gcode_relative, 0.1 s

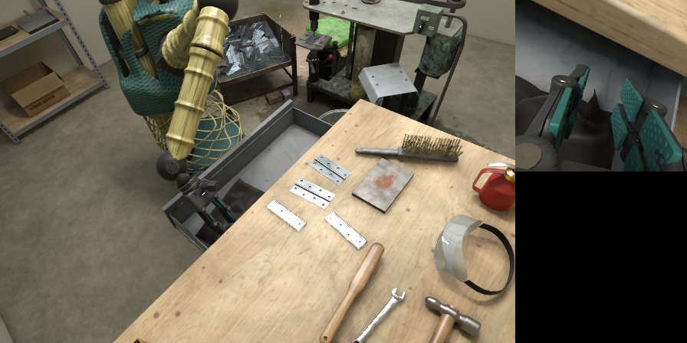R 286 -986 843, 50 -42 -76, -60 -80 5, 36. Camera 469 -1481 1673, -7 63 -77, 99 -4 -13

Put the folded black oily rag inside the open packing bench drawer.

G91 G1 X4.0 Y-4.1 Z-6.2 A-0.8 B-1.0 C-0.2 S30.9
